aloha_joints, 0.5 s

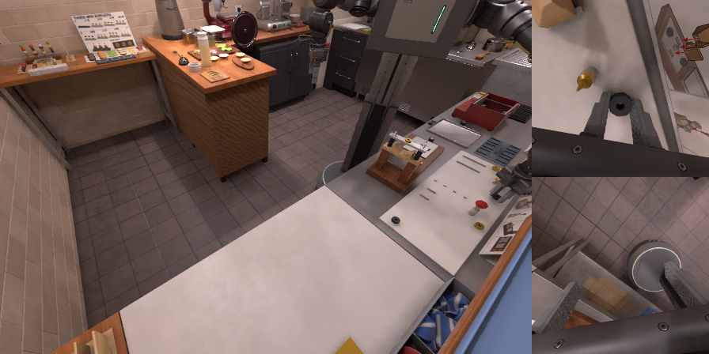R joints 120 51 -125 125 -71 10 -135, 431 -351 1186, 0 0 -100, -91 -42 0, 110. L joints 70 42 -114 50 -51 11 44, 545 512 888, 0 0 -100, 88 48 0, 27. Torso joints 939. Base. Camera 1477 -88 1580, -64 -30 -71, -44 90 0
[1.226, 0.726, -1.994, 0.870, -0.892, 0.186, 0.766, 0.24, 2.101, 0.888, -2.175, 2.179, -1.241, 0.166, -2.353, 1.00, 0.939, 0.000, 0.000, 0.000]

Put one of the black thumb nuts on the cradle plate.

[1.291, 0.901, -1.941, 1.465, -0.967, -0.113, 1.146, 0.00, 2.100, 0.887, -2.175, 2.175, -1.241, 0.167, -2.356, 1.00, 0.939, 0.000, 0.000, 0.000]
